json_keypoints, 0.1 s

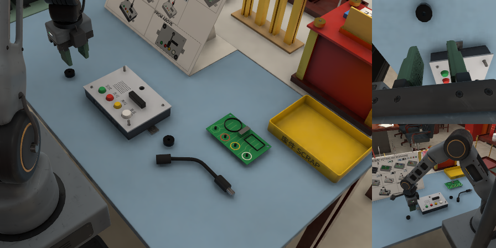R 357 320 90, 0 1 -100, 100 1 0, 37. Base. Camera 10 -482 787, 45 48 -75, 76 -65 4
{"arm": {"points": [355.9, 319.2, 209.9, 328.0, 319.7, 89.8, 385.0, 320.2, 90.1]}, "base": [0.0, 0.0, 0.000]}

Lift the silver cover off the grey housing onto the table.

{"arm": {"points": [370.9, 272.1, 216.8, 345.2, 272.2, 96.7, 397.7, 272.6, 97.0]}, "base": [0.2, 0.0, 0.000]}
